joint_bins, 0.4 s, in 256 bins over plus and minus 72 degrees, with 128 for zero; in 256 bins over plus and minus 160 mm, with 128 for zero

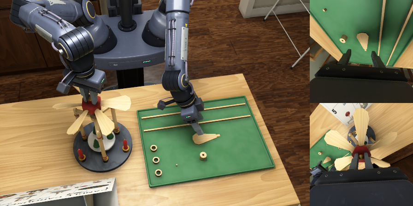R joints 11 46 58 57 -55 104 -118, 560 -167 297, 0 1 -100, -50 -86 -1, 17. L joints -30 50 -27 85 -36 48 112, 582 194 96, 25 40 -88, -95 26 -15, 63. Torso joints 531. Base. Camera 1182 -77 1082, -59 10 -80, 16 99 1

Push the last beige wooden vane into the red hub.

128 128 128 128 128 128 128 0 139 140 134 106 144 146 127 145 128 128 128 128
